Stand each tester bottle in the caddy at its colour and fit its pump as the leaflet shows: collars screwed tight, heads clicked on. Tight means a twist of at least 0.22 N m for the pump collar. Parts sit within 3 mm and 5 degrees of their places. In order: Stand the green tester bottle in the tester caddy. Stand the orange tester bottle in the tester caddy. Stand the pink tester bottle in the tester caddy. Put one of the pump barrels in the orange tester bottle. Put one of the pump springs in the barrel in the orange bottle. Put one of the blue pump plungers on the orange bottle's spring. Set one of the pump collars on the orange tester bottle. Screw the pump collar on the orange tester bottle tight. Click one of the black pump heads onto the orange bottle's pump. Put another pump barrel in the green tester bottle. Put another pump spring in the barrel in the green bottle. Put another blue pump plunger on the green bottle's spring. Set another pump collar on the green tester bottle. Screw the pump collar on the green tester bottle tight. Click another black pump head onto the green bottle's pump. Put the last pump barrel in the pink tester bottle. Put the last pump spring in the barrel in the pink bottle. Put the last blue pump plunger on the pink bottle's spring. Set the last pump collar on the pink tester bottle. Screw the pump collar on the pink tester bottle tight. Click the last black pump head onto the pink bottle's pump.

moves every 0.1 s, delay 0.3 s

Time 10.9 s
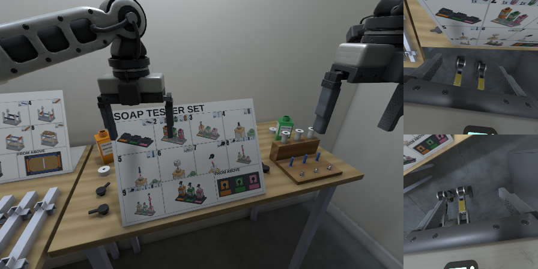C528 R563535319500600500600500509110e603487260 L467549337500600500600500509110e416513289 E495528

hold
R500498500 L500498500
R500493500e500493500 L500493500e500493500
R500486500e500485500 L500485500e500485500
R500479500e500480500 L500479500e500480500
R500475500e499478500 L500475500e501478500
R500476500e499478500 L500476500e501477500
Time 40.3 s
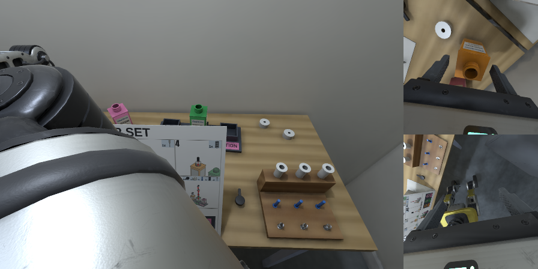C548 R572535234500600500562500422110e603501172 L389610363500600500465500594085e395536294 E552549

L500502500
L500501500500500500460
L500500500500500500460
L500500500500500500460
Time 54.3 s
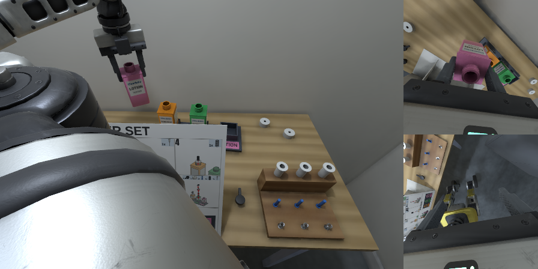C548 R572535234500600500562500422110e603500172 L450572370499600500592501539056e403527314 E552549

L551489495500508500500
L553493495500508500500
L554496495500508500500
L554501495500508499500
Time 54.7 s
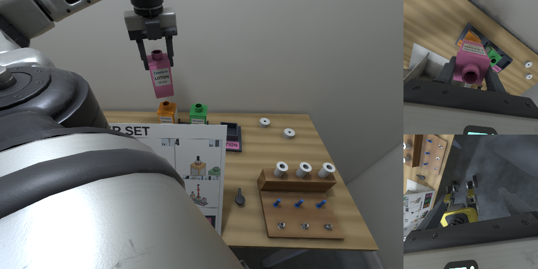C548 R572535234500600500562500422110e603500172 L475563368500600500597500526056e417527330 E552549

L553506496500509499500e538499521
Re500498499 L551513496500509499500e538499518
L549520495500508500500e537503514
L543529496500508500500e533506512
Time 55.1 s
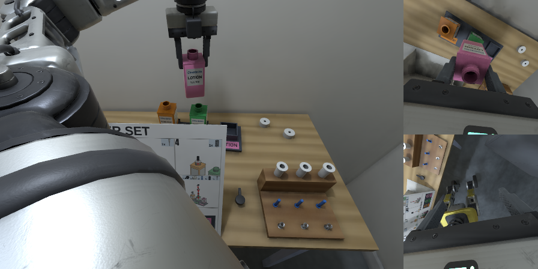C548 R572535234500600500562500422110e603501172 L496563367500600500599500515056e429528339 E552549

L536537498500508499500
L526544499500508499500
L517547499500508499500
L509543500501507499500
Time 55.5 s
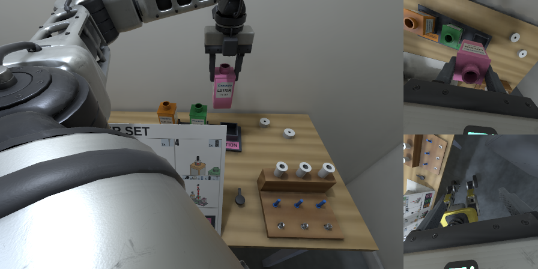C548 R572535234500600500562500422110e603500172 L518576365500600500600500501056e449530347 E552549

L504536500501505500500
L501525500
L500516500500501500500
L500508500
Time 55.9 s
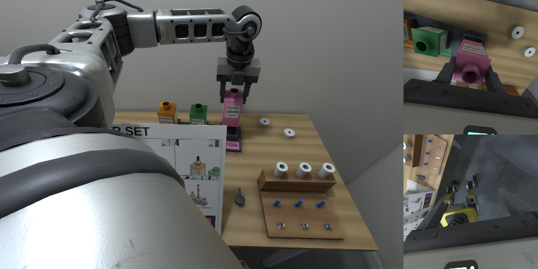C548 R572535234500600500562500422110e603500172 L523595365500600500600500490056e453535348 E552549

hold
hold
hold
L499501501
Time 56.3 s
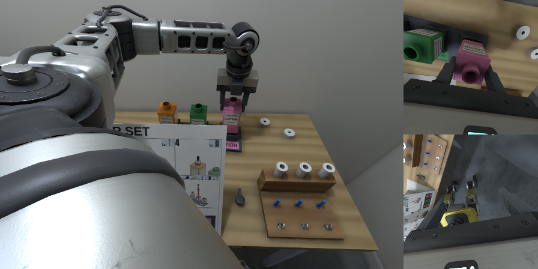C548 R572535234500600500562500422110e603500172 L524599365500600500599500490056e454537348 E552549

L499503501
L499504501500499500500
L500504501
L500503501
L500503500
L500504500
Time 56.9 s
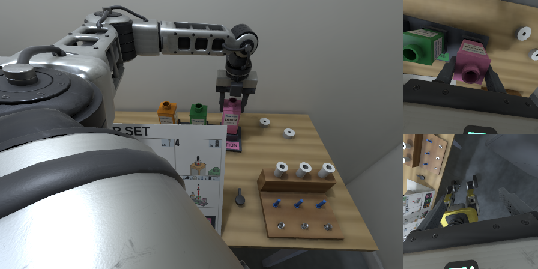C548 R572535234500600500562500422110e603500172 L523601365500600500600500490056e454537348 E552549

L500504500
L500504500
L500504499
L500504499
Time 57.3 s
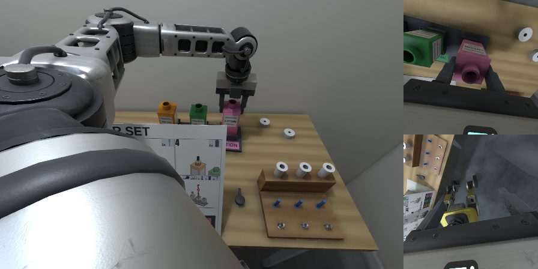C548 R572535234500600500562500422110e603500172 L523603365500600500600500490056e454538348 E552549

L500505500
L501505500
L501504500
L500504500
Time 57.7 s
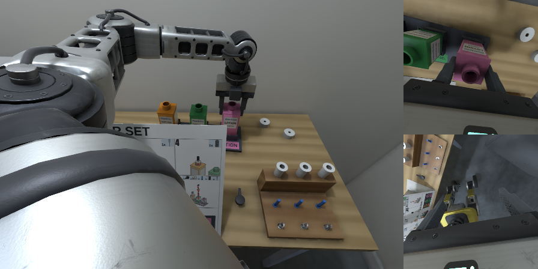C548 R572535234500600500562500422110e603500172 L523605365500600500600500490056e454538348 E552549

L499505500
L500505500
L500504500
L500504500
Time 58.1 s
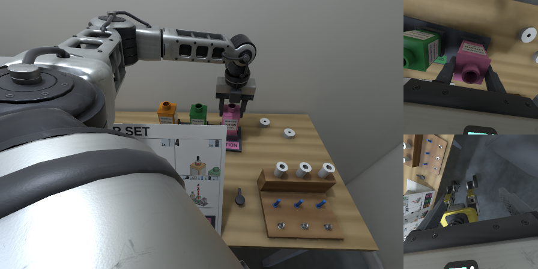C548 R572535234500600500562500422110e603500172 L523607365500600500600500490056e454539348 E552549

L500504500
L500503500
hold
hold
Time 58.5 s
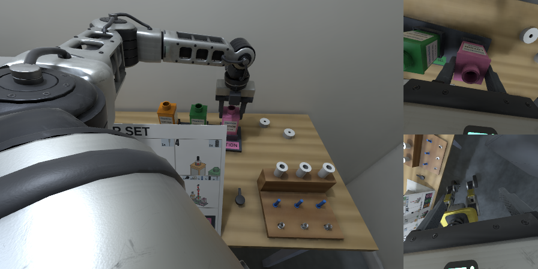C548 R572535234500600500562500422110e603500172 L523608365500600500600500490056e455540348 E552549

L500500500
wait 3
L500500500500500500529
hold
hold
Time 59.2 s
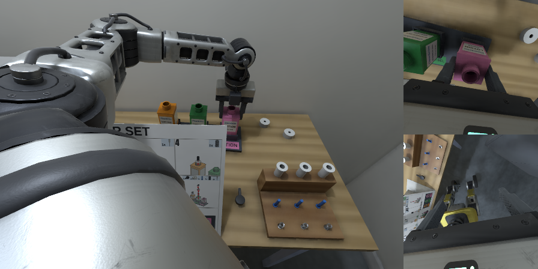C548 R572535234500600500562500422110e603500172 L523608365500600500600500490056e455540348 E552549

hold
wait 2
L500489500
L500477500
L501469499
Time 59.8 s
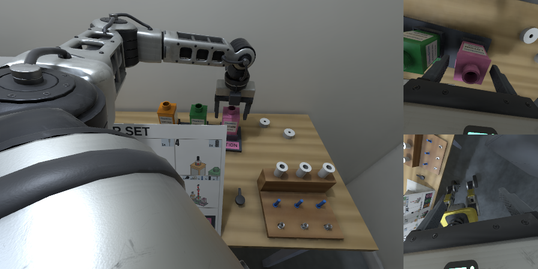C548 R572535234500600500562500422110e603500172 L523608365500600500600500490085e455540348 E552549

L504468496500501500500
L515475486499504500500
L527483475499508500500
L535490468500511500500
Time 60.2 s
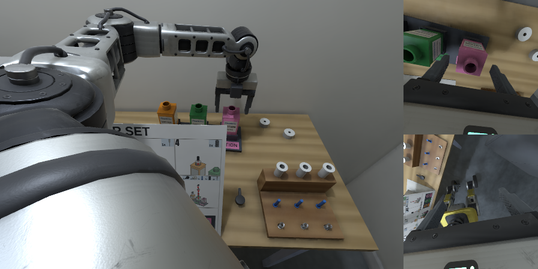C548 R572535234500600500562500422110e603500172 L524600365500600500600500490085e454537348 E552549

L539495464500512500466
L540497463500513500500
L540499463500513500500
L540501462500512500500
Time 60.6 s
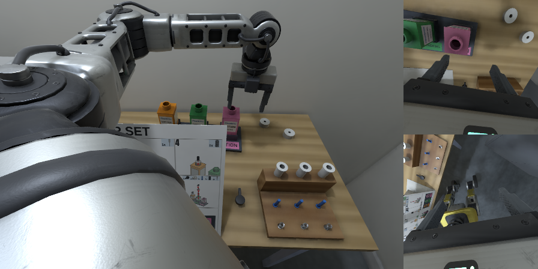C548 R572535234500600500562500422110e603500172 L536591353500600500597500477082e466537349 E552549

L540502462500512500500e544500491
L540502463500512500500
L539503463500512499500
L539506464500512499500
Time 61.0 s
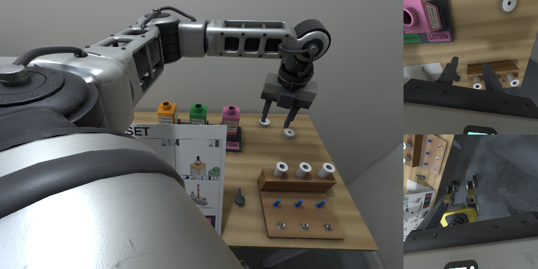C548 R572535234500600500562500422110e603500172 L554591336500600500591500459051e485538346 E552549

L538508466500512500500
L533511471500511500500
L525514477500508499500
L513515488500504499500
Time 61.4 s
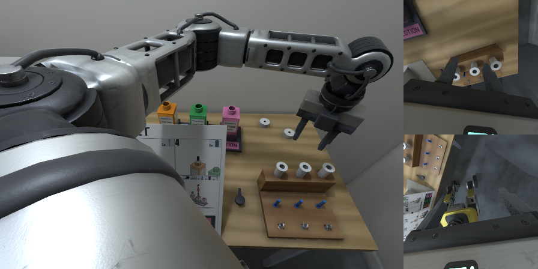C548 R572535234501600500562500422110e603500172 L572593320500600500582500443051e505539338 E552549

L504513496
L501508500
hold
hold
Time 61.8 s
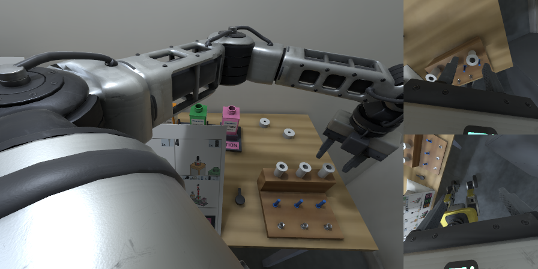C548 R572535234500600500562500422110e603500172 L581599312500600500576500435051e512542333 E552549

hold
L500501500
L500502500
L500504499
L500504499
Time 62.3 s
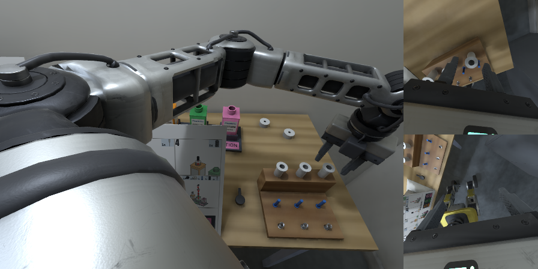C548 R572535234500600500562500422110e603500172 L581600312500600500576500435051e512542333 E552549

L500504499
L500504499
L500504499
hold
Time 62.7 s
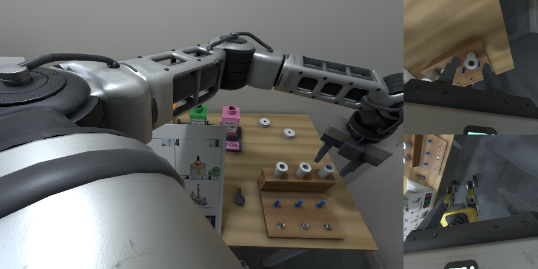C548 R572535234500600500562500422110e603500172 L581602312500600500576500435051e512543332 E552549

L500502500
hold
L500501500500501500460
L500501500500501500460
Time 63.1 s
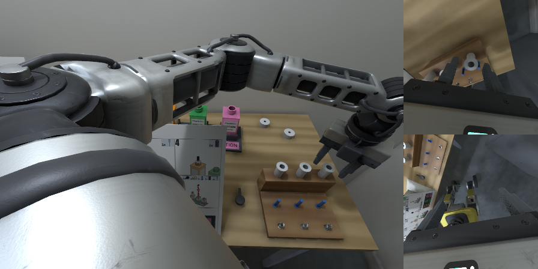C548 R572535234500600500562500422110e603500172 L581603312500600500576500435051e512543332 E552549

L500500500500500500470
hold
hold
hold
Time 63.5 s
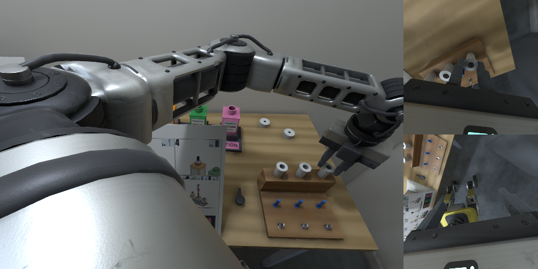C548 R572535234500600500562500422110e603500172 L581604312500600500575500434027e512543332 E552549

L500489500
L500475500
L500462500
L499456502
L495457506500499501500
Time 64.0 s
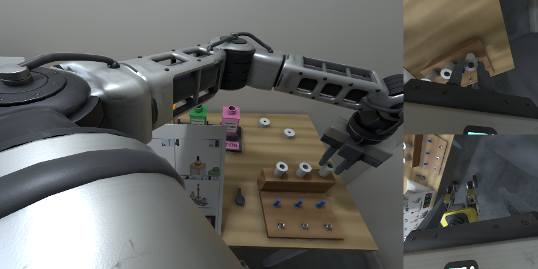C548 R572535234500600500562500422110e603500172 L581600312500600500575500434027e512543332 E552549

L489464512500498501500
L479474523500497500500
L471482534500495500500
L466488539500495500500
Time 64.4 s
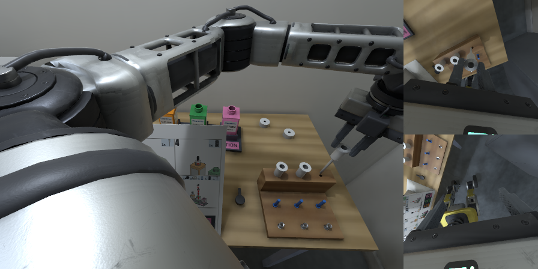C548 R572535234500600500562500422110e603500172 L578580314500600500576500436027e510532335 E552549

L464492539500495500500
L461494536500495501500
L458494532500495501500
L455494529500494500500
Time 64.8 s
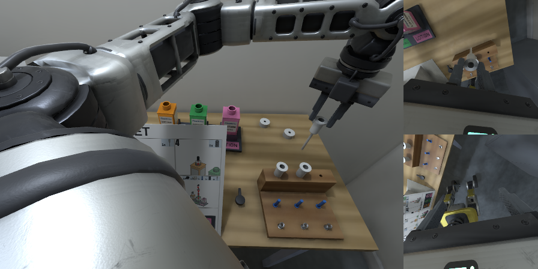C548 R572535234500600500562500422110e603500172 L566575328501600500580500440027e498530342 E552549

L453494526500494500500
L452493523500495501500
L451492522500495501500
L450492521500495501500
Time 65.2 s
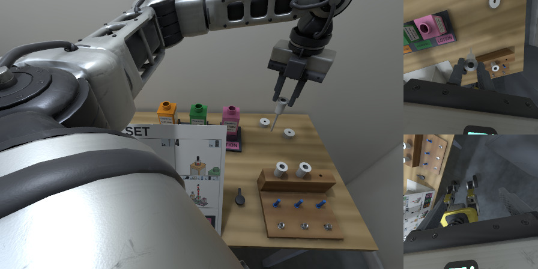C548 R572535234500600500562500422110e603500172 L544571343501600500586499449027e473530349 E552549

L450493519500495501500
L450493518500495500500
L450493518499495500500
L449493517499494501500
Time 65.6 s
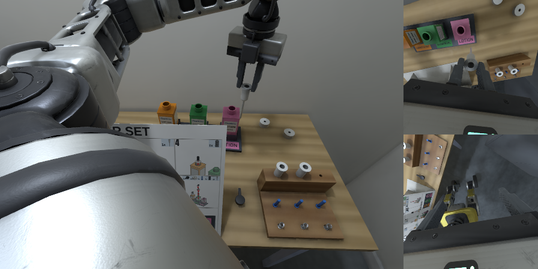C548 R572535234500600500562500422110e603500172 L525568352500600500589500454027e457529349 E552549

L449494516500494501500
L450494516500495500500
L450495517500495501500
L450497517500495501500
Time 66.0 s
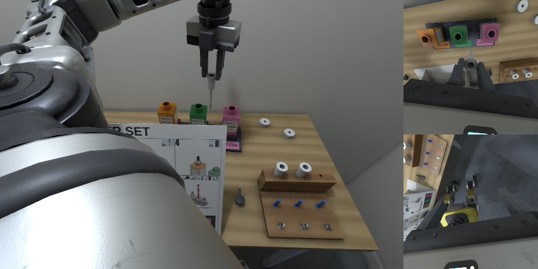C548 R572535234500600500562500422110e603500172 L500565360500600500593500463027e432528341 E552549

L452500516500495500500
L459504513500495500500
L468509510501496501500e483502486
L482512506
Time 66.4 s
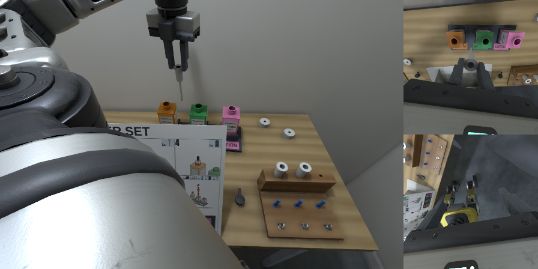C548 R572535234500600500562500422110e603500172 L478564367500600500595500470027e418527331 E552549

L494512503500500500500
hold
L500502500
hold
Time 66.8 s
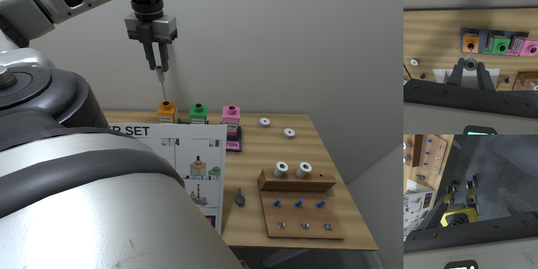C548 R572535234500600500562500422110e603500172 L468568370500600500596500473027e413527326 E552549

hold
L501506500
L501512500
L501520500
L500526499
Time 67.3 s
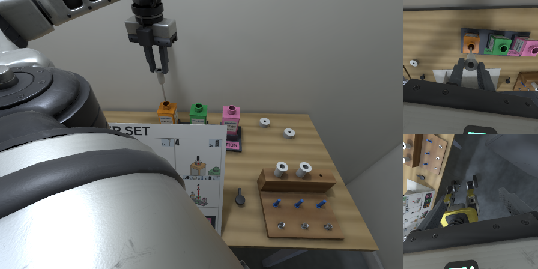C548 R572535234500600500562500422110e603500172 L468569370500600500596500473027e413527326 E552549

L499528500
L500526500
L500520500
L500513500
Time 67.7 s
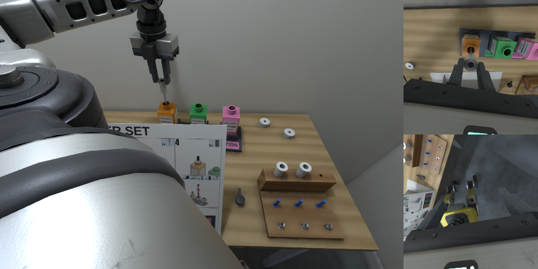C548 R572535234500600500562500422110e603500172 L469580370500600500596500473027e412527326 E552549

L500510500
L500508500
L500508500
L500509500
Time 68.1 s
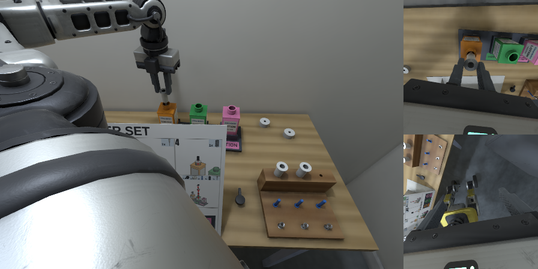C548 R572535234500600500562500422110e603500172 L469587370500600500596500473027e412526326 E552549

L500511500
L500513500
L500513500
L500511500
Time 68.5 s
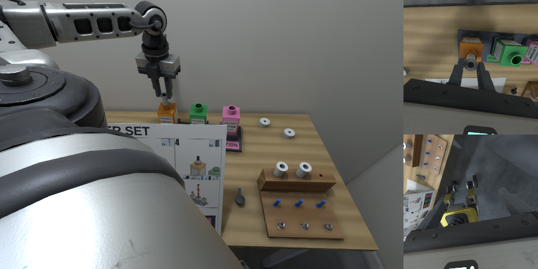C548 R572535234500600500562500422110e603500172 L469592370500600500596500473027e412526326 E552549

L500509500
L500506500
L500503500
L500501500
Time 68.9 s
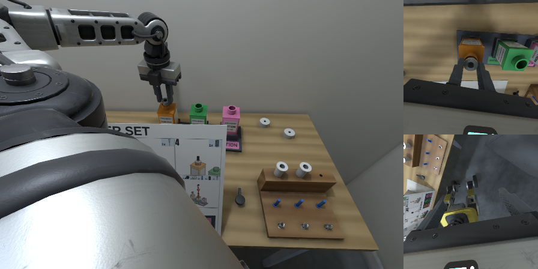C548 R572535234500600500562500422110e603500172 L469597370500600500596500473027e413526327 E552549

hold
hold
L500500500500500500523
hold
hold
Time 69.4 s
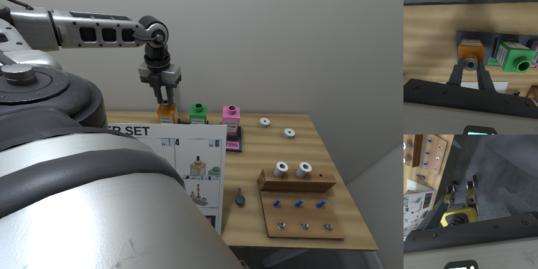C548 R572535234500600500562500422110e603500172 L469597370500600500596500473027e413526327 E552549

hold
hold
hold
hold
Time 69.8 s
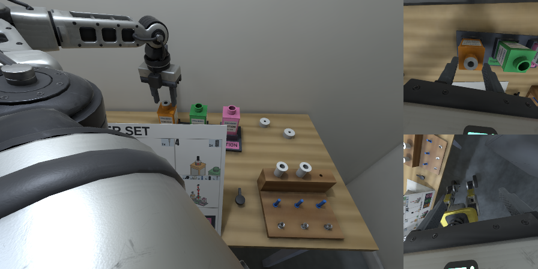C548 R572535234500600500562500422110e603500172 L469597370500600500596500473050e413526327 E552549

Re500499500 Le499506499
hold
Re500500500 Le499508499
hold
Le500506499
L500500500
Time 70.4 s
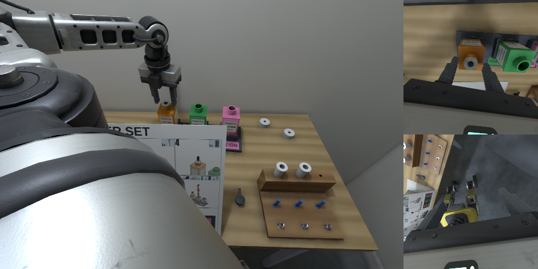C548 R572535234500600500562500422110e603500172 L469598370500600500596500473050e413529326 E552549

hold
hold
hold
L502491499
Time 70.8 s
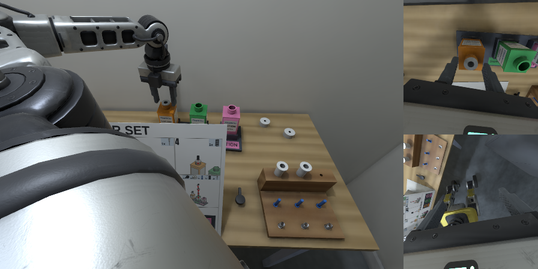C548 R572534234500600500562500422110e603500172 L469597370500600500596500473050e413530326 E552549

L506481497
L517479489
L529483481500499500500
L538487476
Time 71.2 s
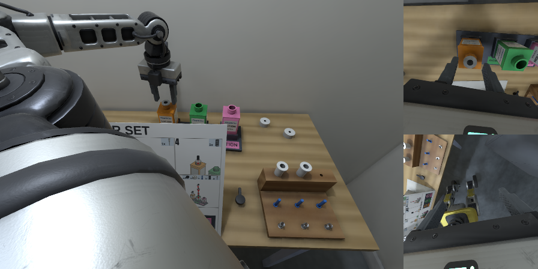C548 R572534234500600500562500422110e603500172 L470593370500600500596500473050e413530326 E552549

L542490473500499500482
L544493472
L544494472
L544496471499499500500e533494521
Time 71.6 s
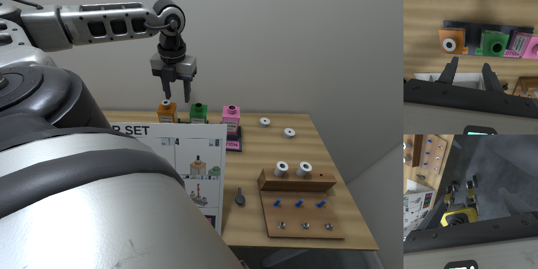C548 R572534234500600500562500422110e603500172 L485586360500600500597500475042e419529332 E552549

Re500497499 L544497471e537491521
L544498471e540492519
L544498472500499500500e544492517
L544500471e547495515
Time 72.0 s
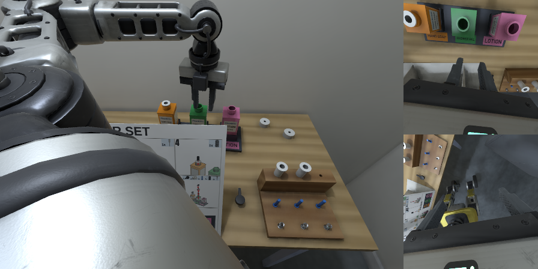C548 R572535234500600500562500422110e603501172 L503586349499600500597501476032e429529339 E552549

L544501470500499499500e548496511
L542504468e550498507
L541504468e549499504
L540507467500499499500e550500500
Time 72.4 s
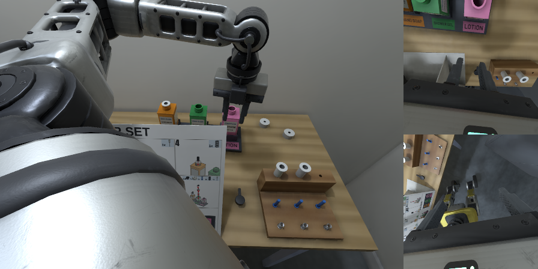C548 R572535234500600500562500422110e603500172 L522585336499600500597501477032e449526347 E552549

L538511466e550502496
L535514465e547504493
L532517464500499500500
L528522463
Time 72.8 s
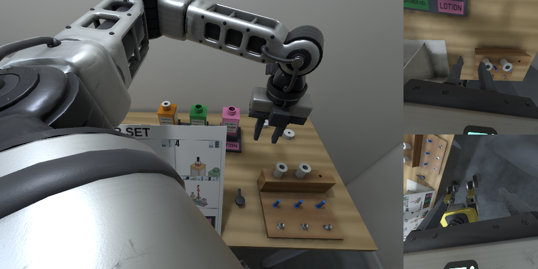C548 R572535234500600500562500422110e603500172 L542589319499600500598501478032e477525348 E552549

L525526462
L521529463499499499500
L519531465
L517533467
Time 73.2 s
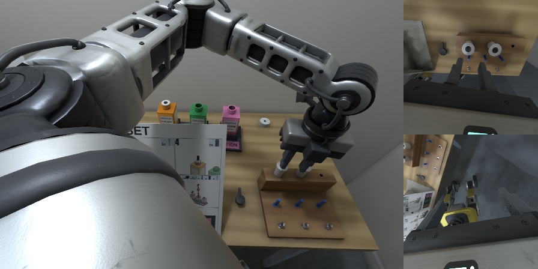C548 R572534234500600500562500422110e603500172 L555597303499600500598501479032e497529343 E552549

L516533469
L512531476500499499500
L508528483
L504522491
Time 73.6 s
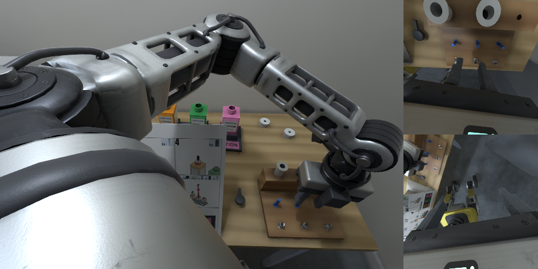C548 R572535234500600500562500422110e603500172 L563612288499600500598501480032e511538334 E552549

L501515497500500500500
L500507500
hold
hold
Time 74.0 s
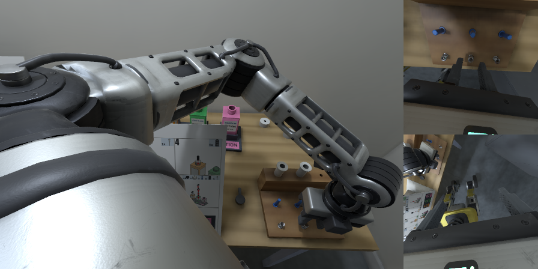C548 R572535234500600500562500422110e603500172 L565622283500600500598500481032e515544329 E552549

L500500500
L500502500
L500504500
L500504500
L500504500
L500504500
